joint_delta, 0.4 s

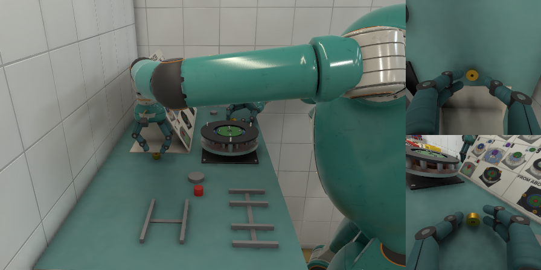R joints 21 66 -26 92 143 -44 -22, 472 -257 22, 39 86 -33, 91 -31 28, 34, tips 0 -26 145, 12 25 147, -12 25 147. L joints 87 42 -71 71 -92 80 68, 574 124 41, 0 -10 -100, 93 36 -4, 35, tips 0 27 145, 12 -25 147, -12 -26 146. Torso joints 462. Base. Camera 41 829 452, 43 -81 -39, -89 -46 0

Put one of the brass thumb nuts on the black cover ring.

R504463534456480426488499t500500500i500500500m500500500 L501501501502500501501501t500500500i500500500m500500500 B500500500
